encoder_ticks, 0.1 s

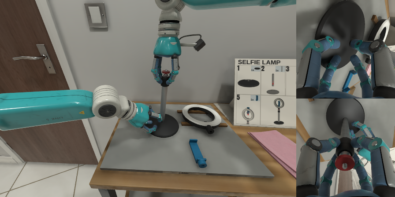R joints 85 22 -68 69 84 -92 -57, 515 -35 218, 0 0 -100, -50 87 0, 25, tips 0 -21 123, 21 0 122, 0 17 123, -18 0 123. L joints 45 28 -65 91 -142 37 62, 494 -5 50, 43 -62 -66, 85 2 53, 29, tips 0 21 123, 21 0 123, 0 -21 123, -21 0 123. Torso joints 471. Base. Head 3 29. Camera 167 5 331, 88 4 -48, 5 -100 0
3015,2293,1271,2830,3008,1002,1396,25,0,-21,123,21,0,122,0,17,123,-18,0,123,2555,2368,1312,3079,435,2470,2754,29,0,21,123,21,0,123,0,-21,123,-21,0,123,471,0,0,2048,2079,2372

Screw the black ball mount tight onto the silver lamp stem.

3005,2291,1288,2833,2991,990,1743,9,0,-9,117,7,0,116,0,2,115,1,0,114,2552,2364,1307,3067,433,2468,2752,40,0,21,123,27,0,125,0,-32,126,-21,0,123,470,0,0,2048,2078,2372
